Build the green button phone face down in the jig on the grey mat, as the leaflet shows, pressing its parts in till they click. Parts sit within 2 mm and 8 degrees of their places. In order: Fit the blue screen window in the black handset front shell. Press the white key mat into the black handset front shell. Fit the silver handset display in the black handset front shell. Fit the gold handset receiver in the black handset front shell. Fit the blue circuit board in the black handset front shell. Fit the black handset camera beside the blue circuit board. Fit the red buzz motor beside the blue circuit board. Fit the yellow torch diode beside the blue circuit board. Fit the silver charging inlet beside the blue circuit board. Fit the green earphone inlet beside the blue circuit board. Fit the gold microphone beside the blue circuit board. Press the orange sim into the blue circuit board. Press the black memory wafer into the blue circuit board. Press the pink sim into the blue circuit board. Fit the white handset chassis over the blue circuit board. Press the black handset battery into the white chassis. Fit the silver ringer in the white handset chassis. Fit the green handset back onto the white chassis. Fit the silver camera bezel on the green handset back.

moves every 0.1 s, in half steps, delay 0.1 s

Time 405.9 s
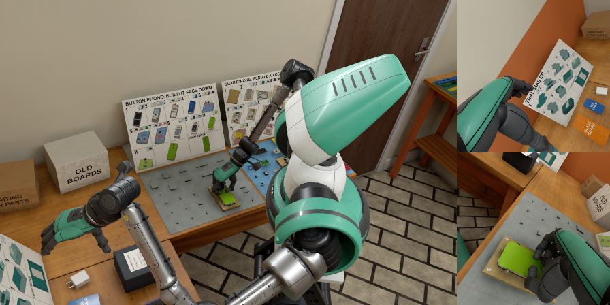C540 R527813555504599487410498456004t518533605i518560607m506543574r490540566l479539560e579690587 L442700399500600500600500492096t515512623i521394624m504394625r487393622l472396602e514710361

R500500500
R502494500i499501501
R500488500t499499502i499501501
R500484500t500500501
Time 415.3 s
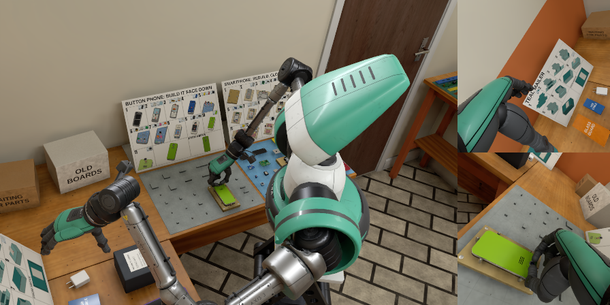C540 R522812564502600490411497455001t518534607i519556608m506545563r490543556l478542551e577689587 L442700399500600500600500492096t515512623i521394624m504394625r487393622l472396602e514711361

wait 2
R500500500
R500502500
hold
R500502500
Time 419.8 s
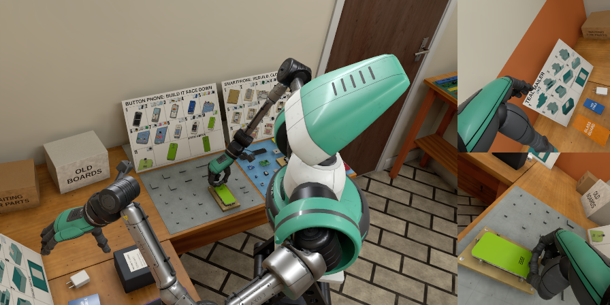C540 R522811564504599487410498456000t517541605i523549606m506544572r490540564l478539558e576689587 L441701399500600500600500492096t515512623i521394624m504394625r487393622l472396602e514711361

R500480500t502508495i499493494m500500499
R502478500t502495500i499506499m500500502r500500501l500500501
R500484500t501485501i498515500r500500502l500500502
Rt500484502i497519502
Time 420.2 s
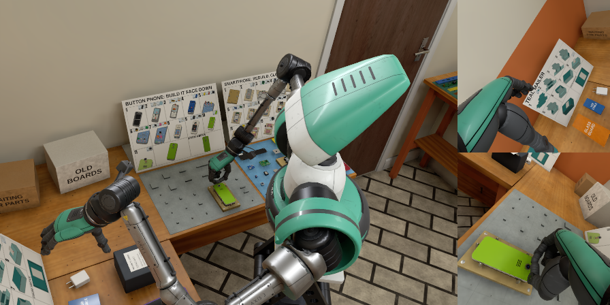C540 R522807564504599487410498456000t517537605i519555606m507544573r490540565l479539558e575684586 L442700399500600500600500492096t515512623i521394624m504394625r487393622l472396602e514710361

Rt500489500i498515502m500500501
Rt500494500l500500501
hold
R500496500t500496501i500502500
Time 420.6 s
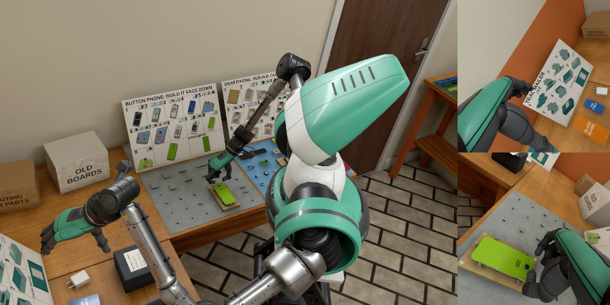C540 R522807564504599487410498456018t517524606i517570608m506544574r490540566l479539559e575684586 L441700399500600500600500492096t515512623i521394624m504394625r487393622l472396602e514711361

R500486500t499492501i499507500
R502474498t498493501i499507500
R508472497t499495500
R518472495500498500500
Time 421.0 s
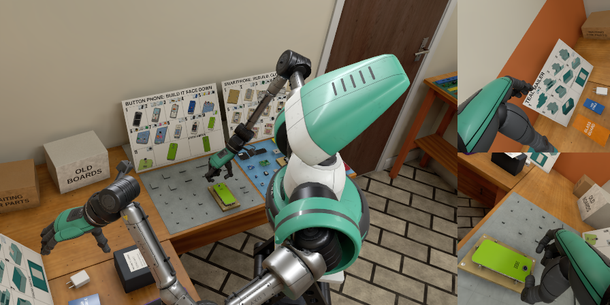C540 R522803564504599487410498456029t516517607i516577608m506544574r490540566l479539560e574680586 L441700399500600500600500492096t515512623i521394624m504394625r487393622l472396602e514710361

R535462491
R547446485e503434484
R555440484e506424478
R553442484e508428475
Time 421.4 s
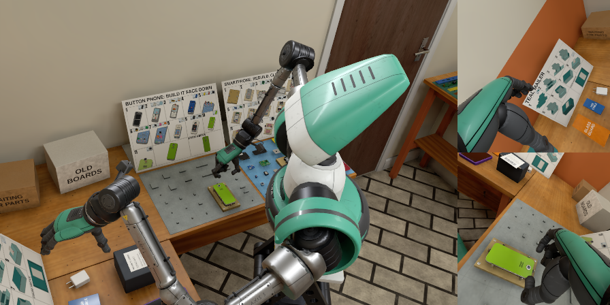C540 R531793562504599487410498456029t516516607i516578608m506544574r490540566l479539560e575667583 L442700399500600500600500492096t515512623i521394624m504394625r487393622l472396602e514711361

R539458487e505450480
R525474492
R510488497
hold
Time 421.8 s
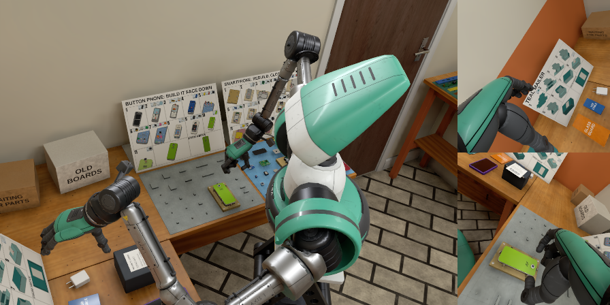C540 R537787560504599487410498456029t516516607i516578608m506544574r490540566l479539560e576660580 L442700399500600500600500492096t515512623i521394624m504394625r487393622l472396602e514711361

R500500500500500500500
hold
hold
hold
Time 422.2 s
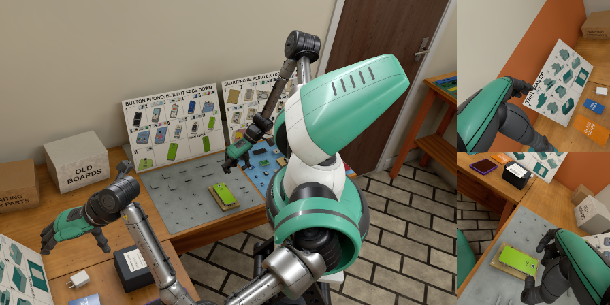C540 R537787560504599487410498456029t516516607i516578608m506544574r490540566l479539560e576660580 L442700399500600500600500492096t515512623i521394624m504394625r487393622l472396602e514711361

hold
hold
hold
hold
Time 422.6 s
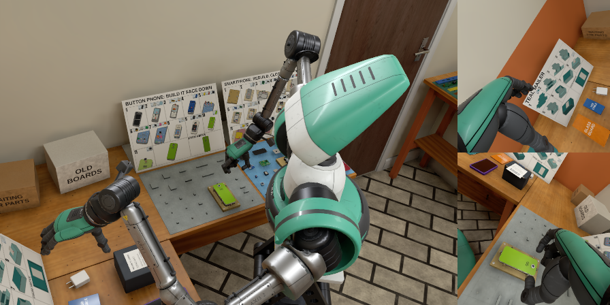C540 R537787560504599487410498456029t516516607i516578608m506544574r490540566l479539560e576660580 L441700399500600500600500492096t515512623i521394624m504394625r487393622l472396602e514711361

hold
hold
hold
hold
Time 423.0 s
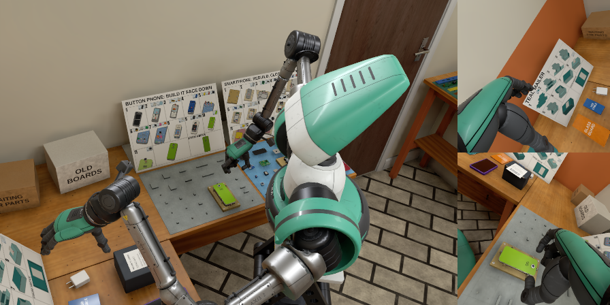C540 R537787560504599487410498456029t516516607i516578608m506544574r490540566l479539560e576660580 L442700399500600500600500492096t515512623i521394624m504394625r487393622l472396602e514711361

done
